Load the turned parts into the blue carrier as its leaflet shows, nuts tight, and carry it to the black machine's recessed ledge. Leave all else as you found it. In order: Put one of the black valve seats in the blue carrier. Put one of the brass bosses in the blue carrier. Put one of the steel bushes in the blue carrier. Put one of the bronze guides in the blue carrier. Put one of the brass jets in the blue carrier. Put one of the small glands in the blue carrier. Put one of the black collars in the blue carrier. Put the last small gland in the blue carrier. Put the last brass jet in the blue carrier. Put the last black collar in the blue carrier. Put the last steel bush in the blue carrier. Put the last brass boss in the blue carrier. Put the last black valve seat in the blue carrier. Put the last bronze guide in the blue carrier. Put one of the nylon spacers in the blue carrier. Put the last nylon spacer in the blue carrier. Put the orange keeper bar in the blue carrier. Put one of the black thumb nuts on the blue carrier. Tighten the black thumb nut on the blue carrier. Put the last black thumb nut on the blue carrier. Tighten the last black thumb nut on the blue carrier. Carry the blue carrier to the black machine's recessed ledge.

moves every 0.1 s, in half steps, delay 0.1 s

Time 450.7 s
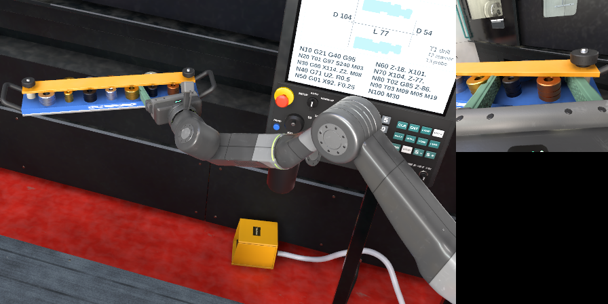C537 R476696572459498591591497541096e570654474

R503460501504502539504
R503460501503502537504
R503458503503502537504
R503460503503502537504
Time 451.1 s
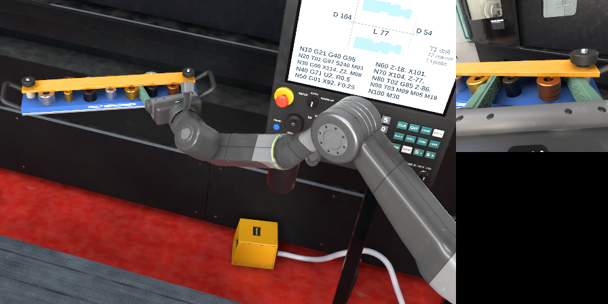C537 R475696572459497591591497541096e569654474

R503460503503502537504
R503460501505502536504
R503460501505502536504
R503460501503502537504
R503460503503502537504
